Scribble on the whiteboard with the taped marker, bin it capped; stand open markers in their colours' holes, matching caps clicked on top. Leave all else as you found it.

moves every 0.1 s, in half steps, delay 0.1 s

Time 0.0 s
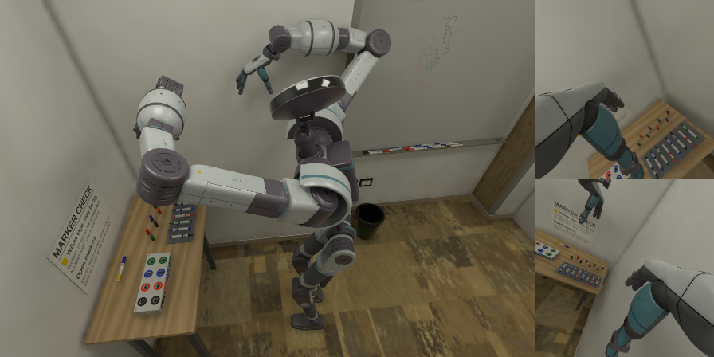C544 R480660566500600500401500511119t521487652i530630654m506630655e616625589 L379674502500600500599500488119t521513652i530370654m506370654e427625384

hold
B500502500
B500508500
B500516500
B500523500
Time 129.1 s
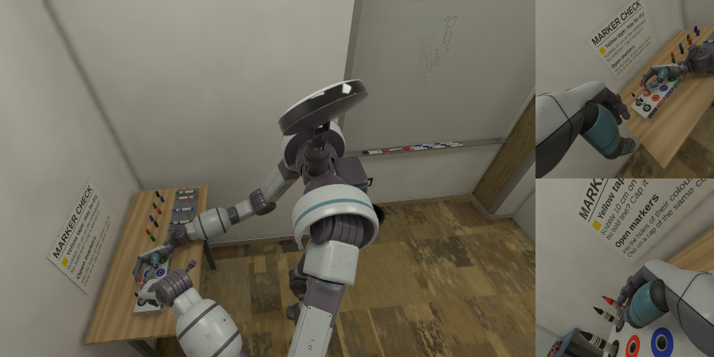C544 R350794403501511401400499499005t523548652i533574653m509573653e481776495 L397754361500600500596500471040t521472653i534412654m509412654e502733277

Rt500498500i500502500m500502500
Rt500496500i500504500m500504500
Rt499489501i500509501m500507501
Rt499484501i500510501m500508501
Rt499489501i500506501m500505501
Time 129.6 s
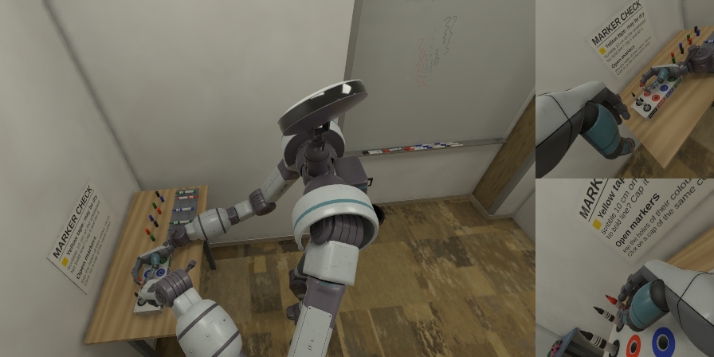C544 R350794402501511401400499499019t522541652i534581654m510579654e481776495 L397754361500600500596500471040t521472653i534412654m509412654e502733277

Ri500501500
R501500502
Ri500498500
hold
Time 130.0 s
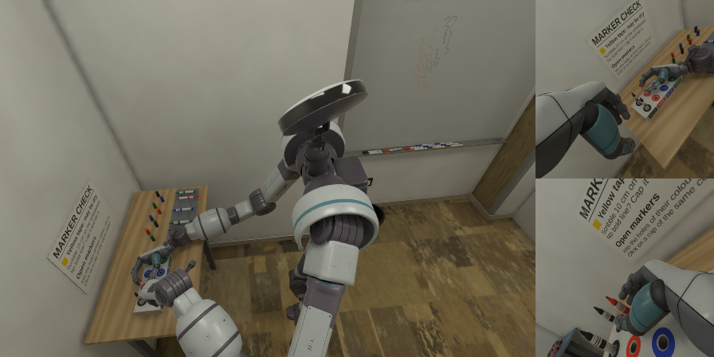C544 R350794403501511401400499499031t521532653i534584654m510583654e481776495 L397754361500600500596500471040t521472653i534412654m509412654e502733277

R500496504
R500482515
R500464532503498503500
R504456559508490510500
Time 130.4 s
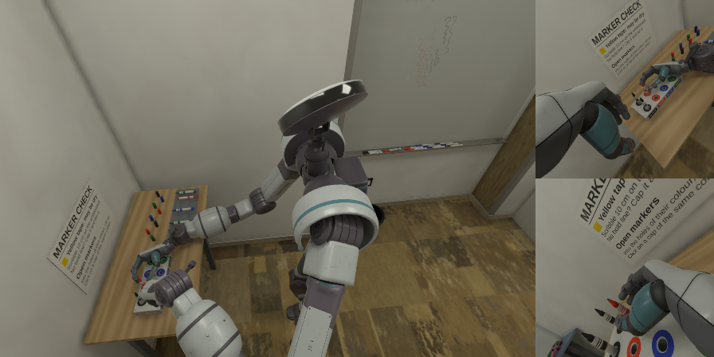C544 R350791405501511401400499499030t521532653i534583655m510583654e481776497 L397754361500600500596500471040t521472653i534412654m509412654e502733277

R506460581515482516500e483472573
R509472589518476519500e479468573
R509480589519474521500e479468562
R511490588521474522500e480468553
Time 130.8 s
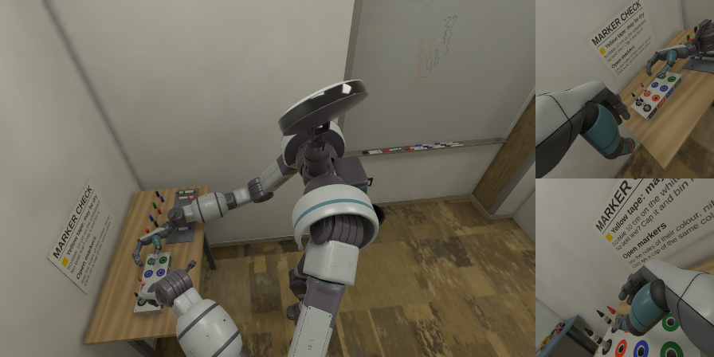C544 R352784422512523403402488485030t522532653i534583655m510583654e479771511 L397754361500600500596500471040t521472653i534412654m509412654e502733277

R511488588520474522500e478466549
R513490587520474522500
R513494587521474520500
R513492587521474520500
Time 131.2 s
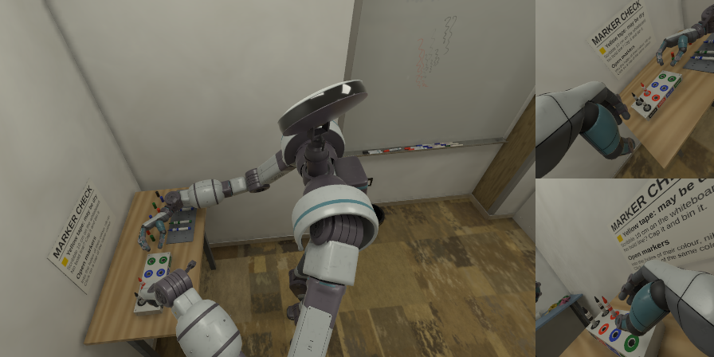C544 R355783441523540411410476465030t522532653i534583655m510583654e475764522 L397754361500600500596500471040t521472653i534412654m509412654e502733277

R513492587521474522500
R514494585521474522500
R514492585520474522500
R515492587521474520500e479454540
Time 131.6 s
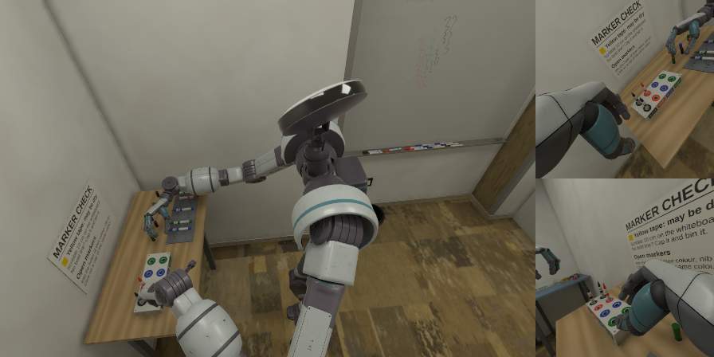C544 R358782460530557424422469445030t522532653i534583655m510583654e471756531 L397754361500600500596500471040t521472653i534412654m509412654e502733277

R514492585521474520500e482454541
R514490585521474522500e482456537
R516496584521474522500e487462533
R515492587521474520500e490460534
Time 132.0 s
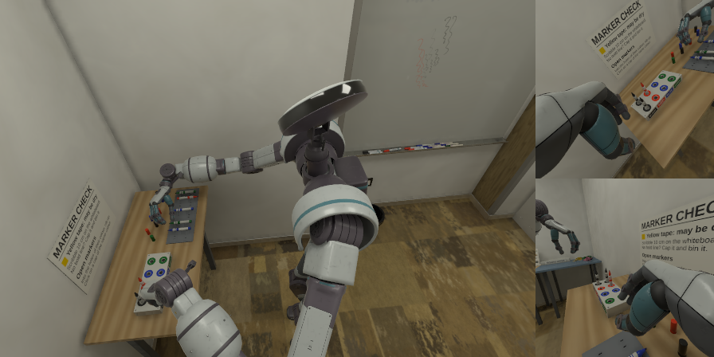C544 R362781479532573440439467428030t522532653i534583655m510583654e468748540 L397754361500600500596500471040t521472653i534412654m509412654e502733277

R516494586521474520500e492460533
R516494584521474522500
R516490584521474522500
R518494583521476520500
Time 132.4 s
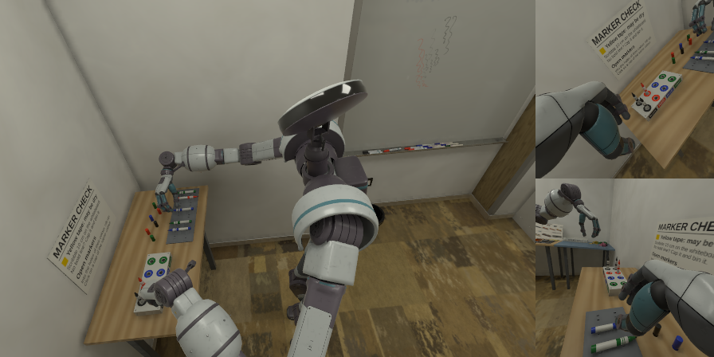C544 R364780498528586457459470414030t522532653i534583655m510583654e467740548 L397754361500600500596500471040t521472653i534412654m509412654e502733277

R518496585521476520500
R518494583521474522500
R518494583521474522500
R518498583521476520500
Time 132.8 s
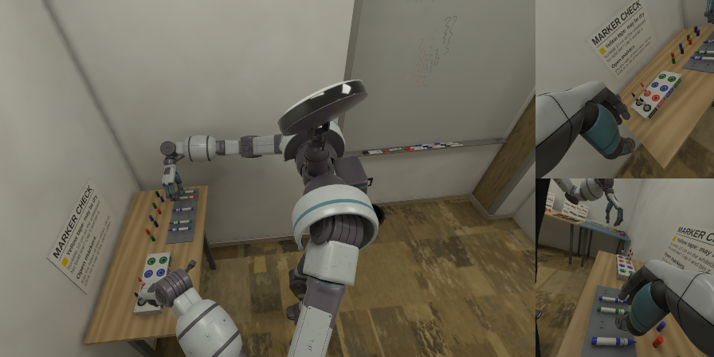C544 R368779517519595475480479404030t522532653i534583655m510583654e469733555 L397754361500600500596500471040t521472653i534412654m509412654e502733277

R519502583521476520500
R518514579523476519500e519472533
R516528569521476520500
R512534541517482515500
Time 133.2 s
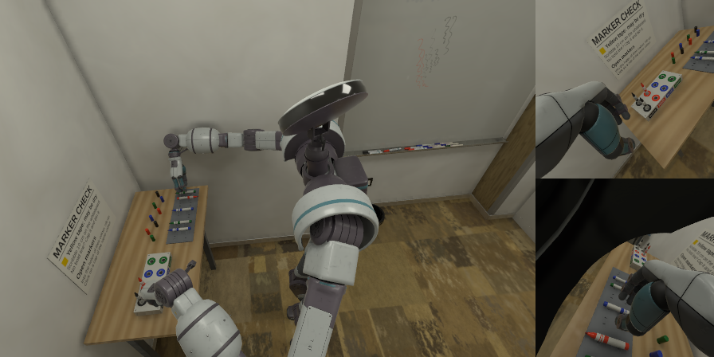C544 R371782535506600493500493400030t522532653i534583655m510583654e473728562 L397754361500600500596500471040t521472653i534412654m509412654e502733277

R504534511510488509500
R499520498506494504500
hold
hold
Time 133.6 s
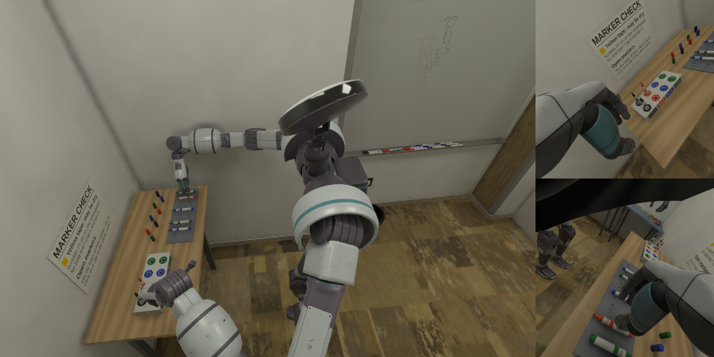C544 R372787539500600500508500400030t522532653i534583655m510583654e475728564 L397754361500600500596500471040t521472653i534412654m509412654e502733277

hold
hold
hold
R496528506
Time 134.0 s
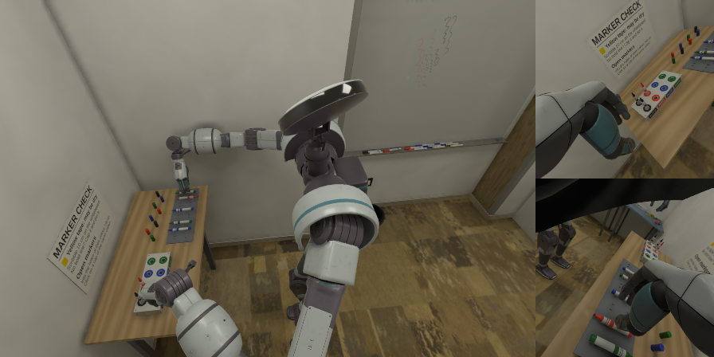C544 R372787539500600500508500400030t522532653i534583655m510583654e475727564 L397754361500600500596500471040t521472653i534412654m509412654e502733277

R494556511t500504500i500498500m499498500
R494572511t500501500
R494570511t500501500i500499500m500499500
R498562505501500502500t500501500
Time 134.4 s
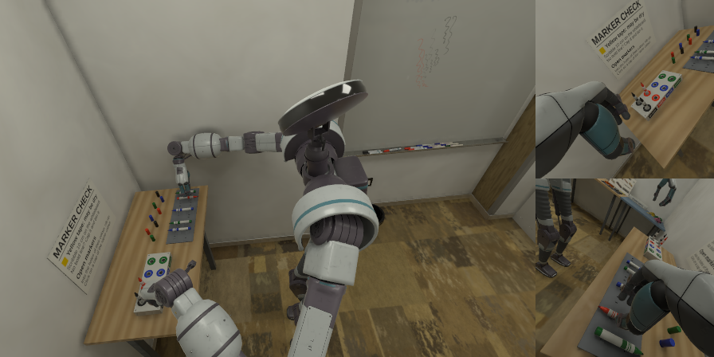C544 R371799541501600500508499400026t522534653i534581655m509581654e473730560 L397754361500600500596500471040t521472653i534412654m509412654e502733277

R500548500t500501500
R500532500
R500522500
R500512500
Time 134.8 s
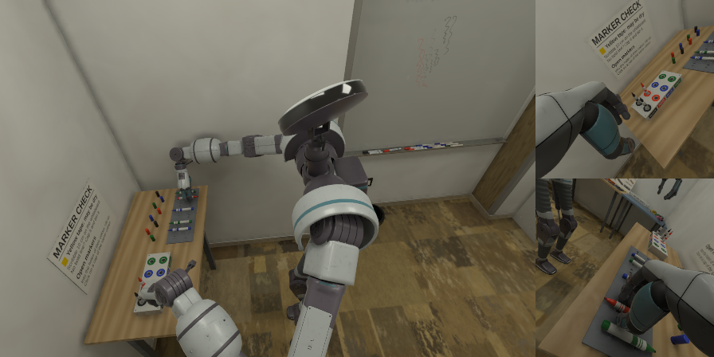C544 R371808541500600500508500400026t522535653i534581655m509581654e471734557 L397754361500600500596500471040t521472653i534412654m509412654e502733277

hold
hold
Rt499500500
Rt499501500i500499500m500498500
Rt499504500i500495500m500495500
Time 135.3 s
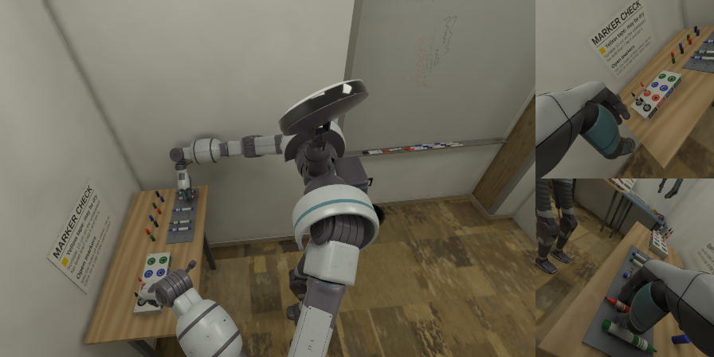C544 R370809541500600500508500400026t522535653i534581655m509581654e471734556 L397754361500600500596500471040t521472653i534412654m509412654e502733277

hold
Rt500505500i500495500m500495500
R500506500t500506500i500495500m500495500
Ri500500499m499500500
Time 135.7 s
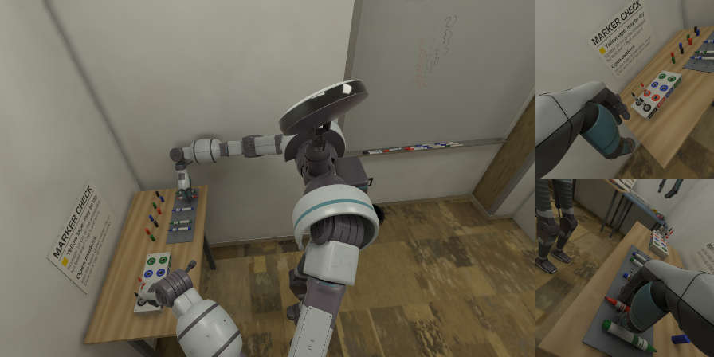C544 R371809541500600500508500400020t522536654i534577655m509576655e471734556 L397754361500600500596500471040t521472653i534412654m509412654e502733277

Rt500506500i500501500m500501500
Rt500507500
Rt500507499
Rt500508499
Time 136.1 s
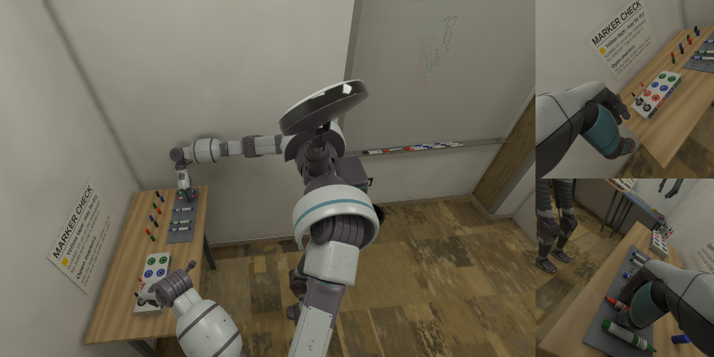C544 R370808541500600500508500400016t522541654i534578655m509577655e471734556 L397754361500600500596500471040t521472653i534412654m509412654e502733277

Rt500508499
hold
R500504500t500504498i500497499m500497498
Rt501510496i499494498m499494497
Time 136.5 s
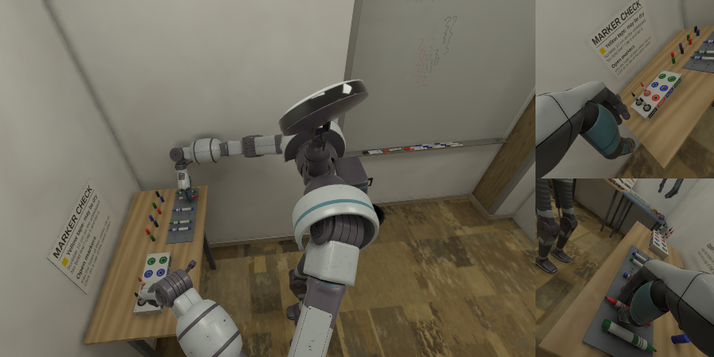C544 R371808541500600500508500400012t521545654i534578655m509578655e471734556 L397754361500600500596500471040t521472653i534412654m509412654e502733277

Rt502515494i499491497m499491496
Rt502517494
hold
Rt501515495i498492498
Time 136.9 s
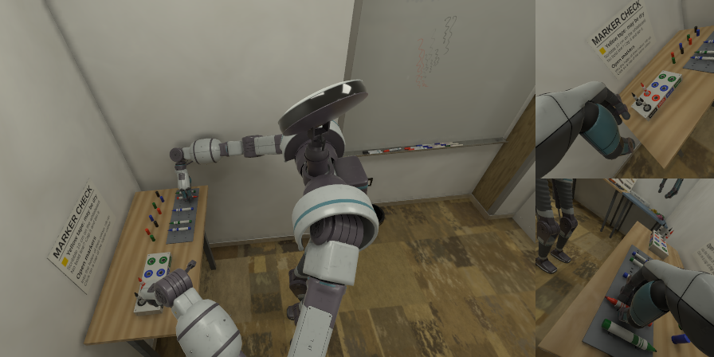C544 R370809541500600500508500400009t522546653i534576654m509576654e471734556 L397754361500600500596500471040t521472653i534412654m509412654e502733277

R502500499
R502496499
R500490500
R500484500
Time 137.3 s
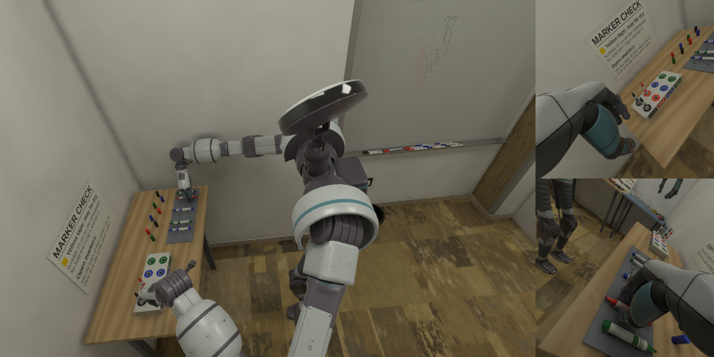C544 R371808541500600500508500400009t521546653i533576655m509576654e472734557 L397754361500600500596500471040t521472653i534412654m509412654e502733277

R500480500
R500478500
R500486500
hold
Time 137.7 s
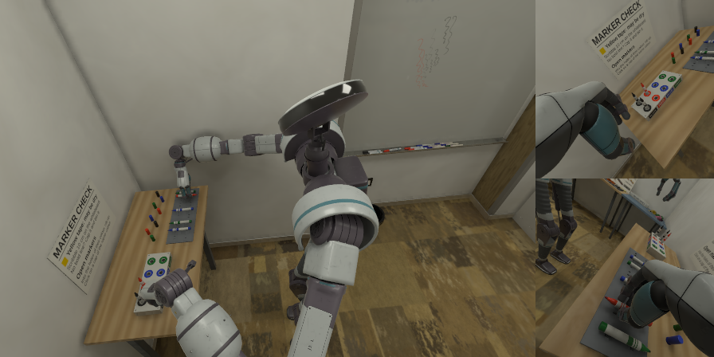C544 R370804541500600500508500400009t521546653i533576655m509576654e472733558 L397754361500600500596500471040t521472653i534412654m509412654e502733277

hold
R500500500
R500496500
R500476500499500498500t501512496i499493498m500494498
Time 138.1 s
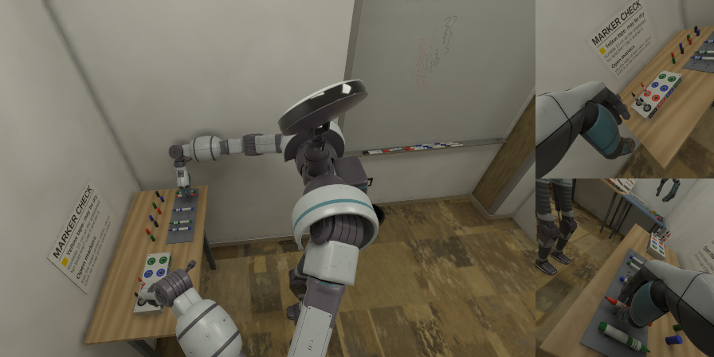C544 R370803541500600500508500400009t521546653i533576655m509576654e472733558 L397754361500600500596500471040t521472653i534412654m509412654e502733277

R499452498500502494500t501511497i500494498m500495499e494478513
R496422489499508486500t501510497
R495406476496512480500t501509497i500495498
R493418445493516477500i499496499m499495498
